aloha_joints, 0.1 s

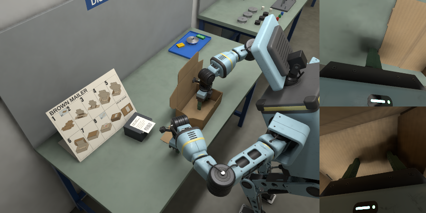R joints 138 -2 -109 74 110 -76 67, 528 64 15, 0 0 -100, 6 -100 0, 79. L joints 124 76 -90 109 90 -91 37, 462 429 15, 0 1 -100, 7 -100 -1, 0. Torso joints 304. Base. Camera 82 1071 1102, 42 -55 -72, -81 -59 -2
[2.168, 1.334, -1.565, 1.910, 1.566, -1.589, 0.644, 0.00, 2.405, -0.039, -1.906, 1.288, 1.916, -1.324, 1.176, 0.72, 0.304, 0.000, 0.000, 0.000]

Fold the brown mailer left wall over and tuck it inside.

[2.149, 1.330, -1.571, 1.902, 1.555, -1.568, 0.640, 0.00, 2.381, -0.045, -1.916, 1.276, 1.900, -1.310, 1.173, 0.72, 0.304, 0.000, 0.000, 0.000]
